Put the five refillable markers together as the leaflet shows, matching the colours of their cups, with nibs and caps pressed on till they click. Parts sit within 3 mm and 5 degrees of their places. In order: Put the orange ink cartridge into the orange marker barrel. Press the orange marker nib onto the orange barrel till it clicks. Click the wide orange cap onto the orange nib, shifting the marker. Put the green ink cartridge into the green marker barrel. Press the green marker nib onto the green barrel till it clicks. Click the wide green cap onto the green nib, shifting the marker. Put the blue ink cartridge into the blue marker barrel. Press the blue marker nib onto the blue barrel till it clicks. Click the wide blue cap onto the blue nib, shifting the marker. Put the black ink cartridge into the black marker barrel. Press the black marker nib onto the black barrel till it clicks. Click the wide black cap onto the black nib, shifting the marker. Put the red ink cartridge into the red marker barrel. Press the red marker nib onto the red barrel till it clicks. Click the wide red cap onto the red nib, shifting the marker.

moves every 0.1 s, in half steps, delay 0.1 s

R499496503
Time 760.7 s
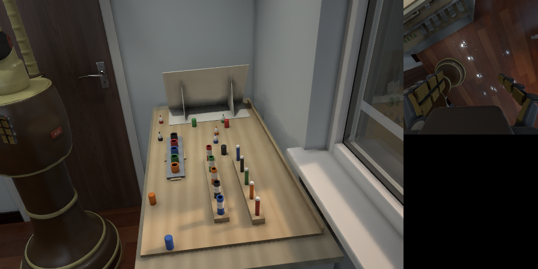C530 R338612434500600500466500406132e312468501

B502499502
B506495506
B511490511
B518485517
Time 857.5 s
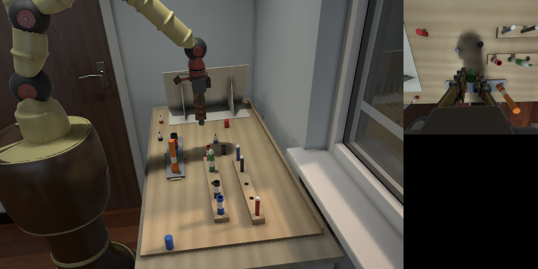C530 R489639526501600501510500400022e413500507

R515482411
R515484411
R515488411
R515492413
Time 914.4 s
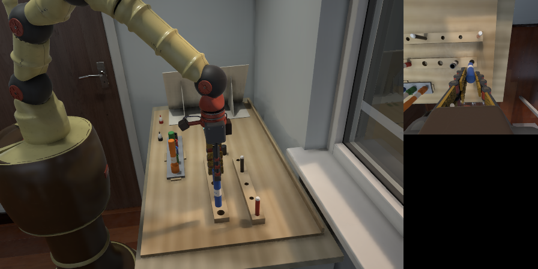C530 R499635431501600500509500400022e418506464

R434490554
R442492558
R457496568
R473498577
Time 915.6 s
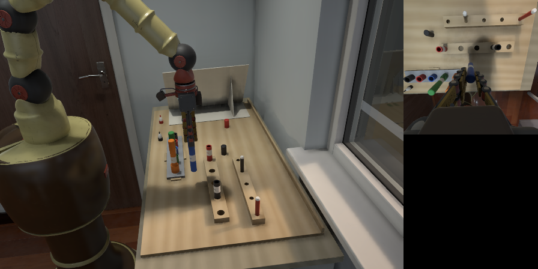C530 R480632475501600499509499400022e403493485

R487498582
R487498582
R487498582
R485496579
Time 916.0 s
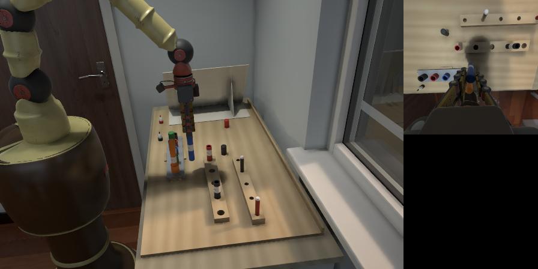C530 R478632493501600499509499400022e401492492

R485498579
R485498577
R475498573
R464498563
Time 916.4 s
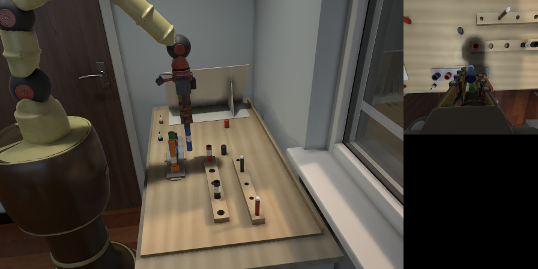C530 R475632510501600499509499400022e399491499

R446498542
R437498522
R442502510
R454506504
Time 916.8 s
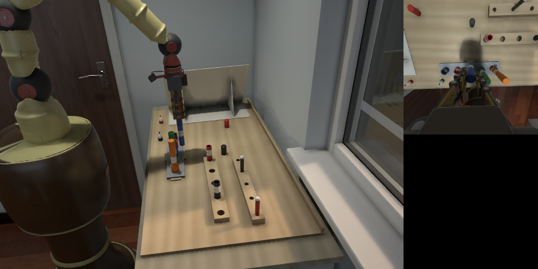C530 R465633520501600500509500400022e393489502

R470510503
R480508501
R490502500
hold
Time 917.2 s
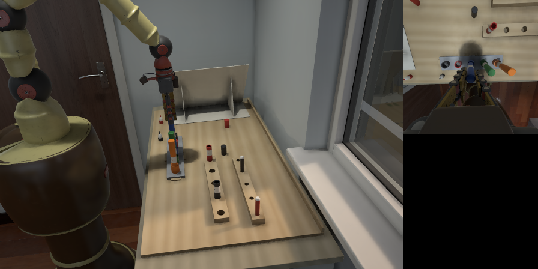C530 R458635521501600500509500400022e390488502

hold
hold
hold
hold
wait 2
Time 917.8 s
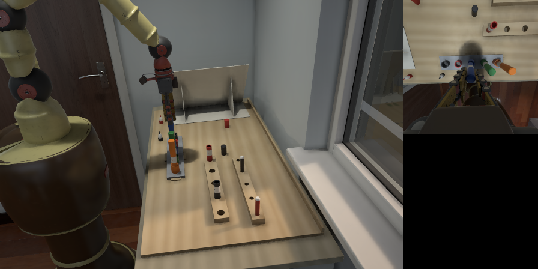C530 R458635521501600500509500400022e390488502

hold
R498498494
hold
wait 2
R500498498
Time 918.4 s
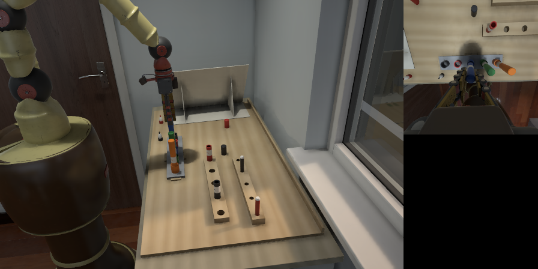C530 R458635521501600500509500400022e390488502

R500500496
R500504496
R498506496
R498508498
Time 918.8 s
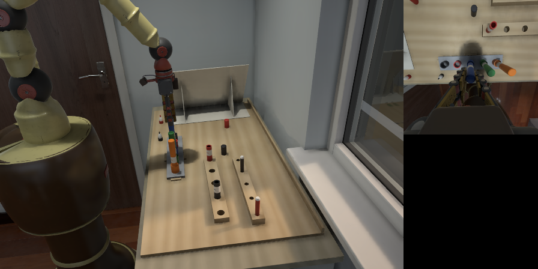C530 R458636520501600500509500400022e391489502

R496510498
R498514498
R498516496
R498516496
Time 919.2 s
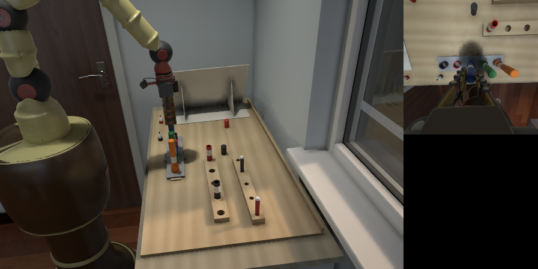C530 R458639520501600500509500400022e392490503

R498514498
R498512498
R500510498
R500508498
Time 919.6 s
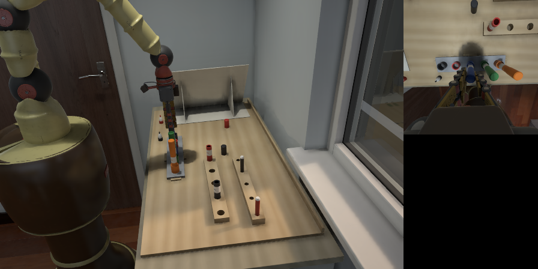C530 R458643520501600500509500400022e395491503

R498506498
R498504498
R498502498
R498500498
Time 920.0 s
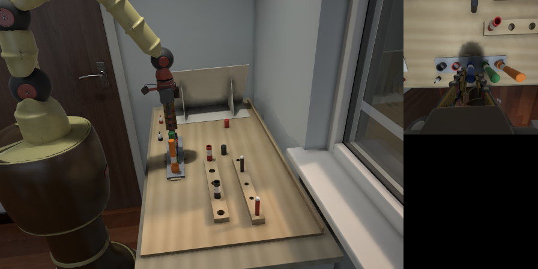C530 R458645520501600500509500400022e396492504

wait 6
R496500498500500500515
R496500498500500500512
hold
hold
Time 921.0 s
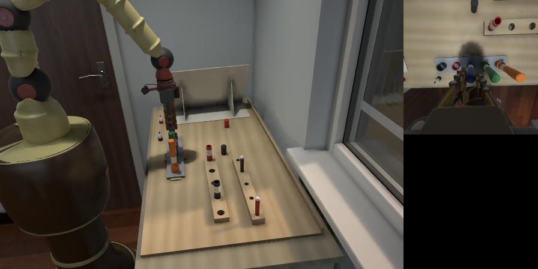C530 R458645520501600500509500400023e396493504

R498498498
hold
hold
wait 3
R498490498
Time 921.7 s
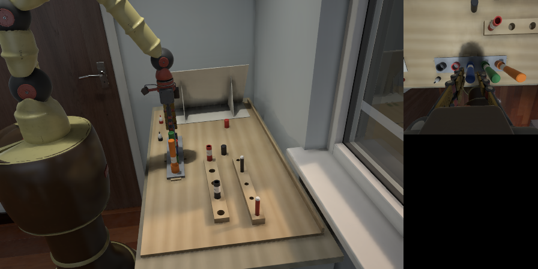C530 R458645520501600500509500400034e397493504

R498480498
R498468498
R498456496
R504444494
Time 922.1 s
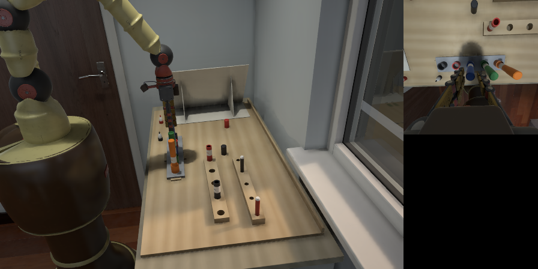C530 R458641520501600500509500400034e394491503

R510438490
R535452475
R562472460
R576496453
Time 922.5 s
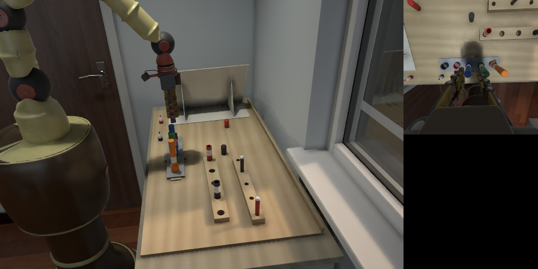C530 R463630517501600500509500400034e390487501

R578508451
R576510451
R574508449
R576506449
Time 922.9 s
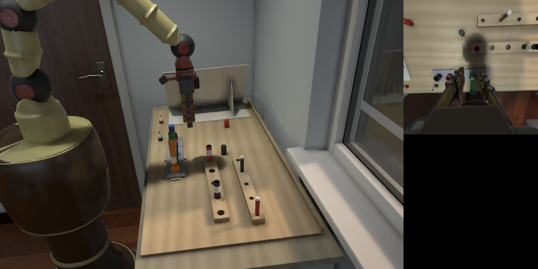C530 R480632507500600501509501400034e401492498

R576508447
R578510449
R578510451
R578510451
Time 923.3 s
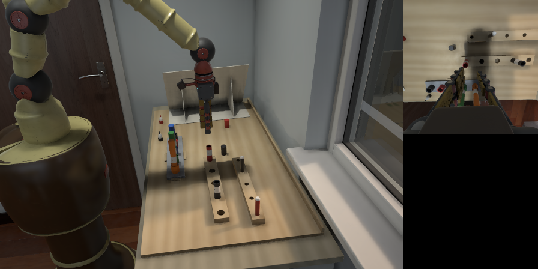C530 R497634497500600501509501400034e413499494

R576510451
R578508451
R576512453
R568526457
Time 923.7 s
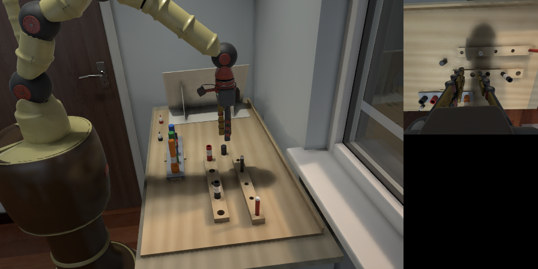C530 R513637487500600501509501400034e425508490

R557544464
R537556477
R518562489
R502556496
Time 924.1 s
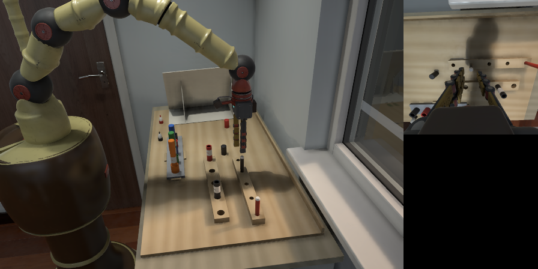C530 R524647480500600501509501400034e436519486

R498544500
R498528502
R498518502
R496508500
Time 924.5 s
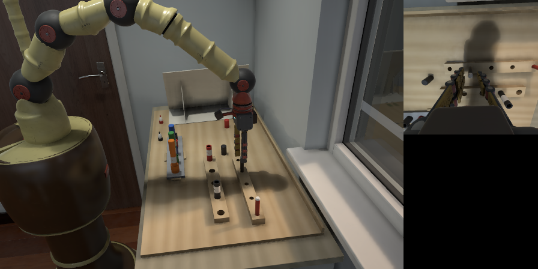C530 R525656480500600500509500400034e439525485

R496502500
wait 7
R498496502
hold
hold
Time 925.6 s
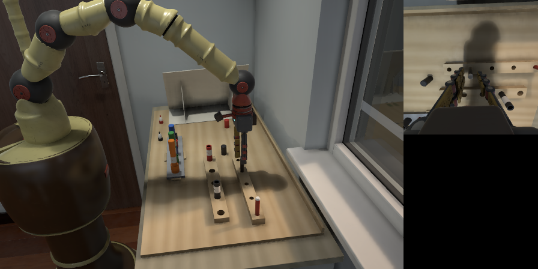C530 R525657480501600500509500400034e440526485

hold
R498496500500500500475
hold
hold
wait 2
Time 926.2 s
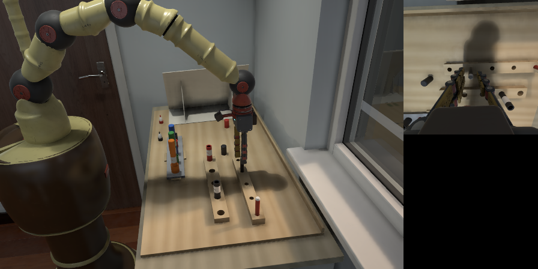C530 R525657480501600500509500400031e440526486

hold
hold
hold
R496496500500500498494
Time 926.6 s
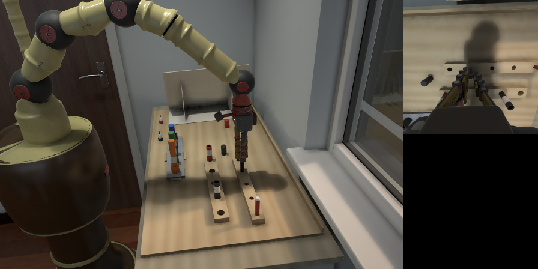C530 R525657480501600500509500400013e440526486

hold
R498496500500500500500
hold
hold
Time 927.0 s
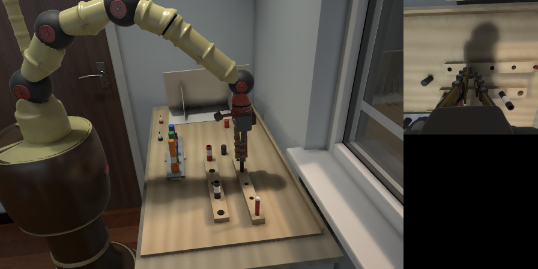C530 R525657480501600500509500400012e439525486

hold
hold
R496488500
R496478500
R498464500
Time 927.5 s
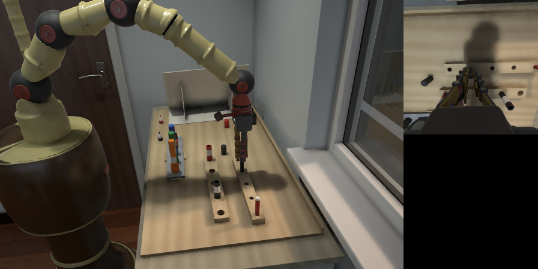C530 R525656480501600500509500400012e439525486

R498454500
R500438500
R498428498
R494422494
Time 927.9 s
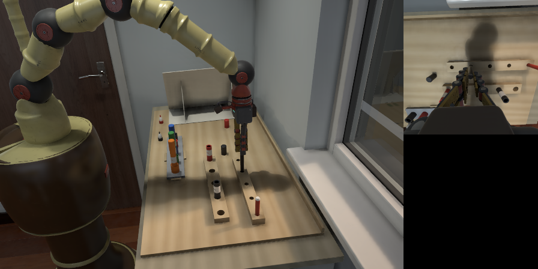C530 R525648480501600500509500400012e437520486

R487422485
R473436469
R460456450
R452480438
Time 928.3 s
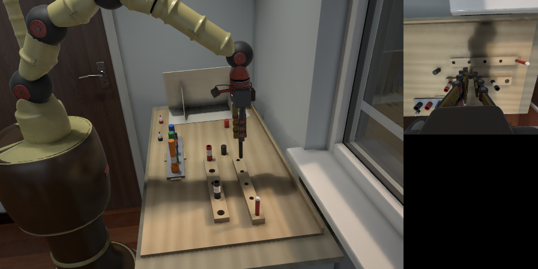C530 R522633477501600500509500400012e430512485

R450492434
R448500434
R448500434
R450498436
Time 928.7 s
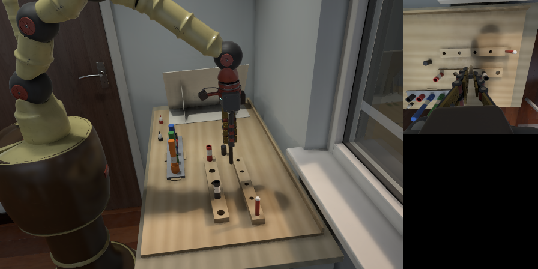C530 R512631464501600501509501400012e424506479

R452498442
R460504452
R469506463
R479508475
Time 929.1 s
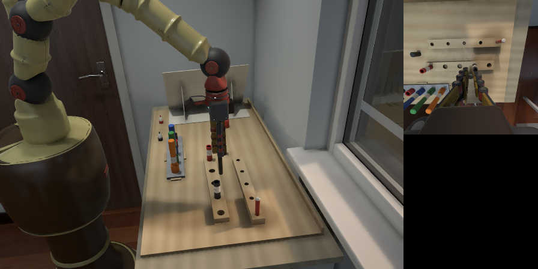C530 R503631452501600501509501400012e418504473

R487506485
R492502496
R494498500
hold
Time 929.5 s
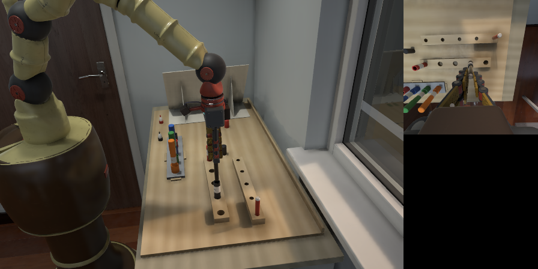C530 R500634448501600500509500400012e418504471

hold
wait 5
R498496504
hold
hold
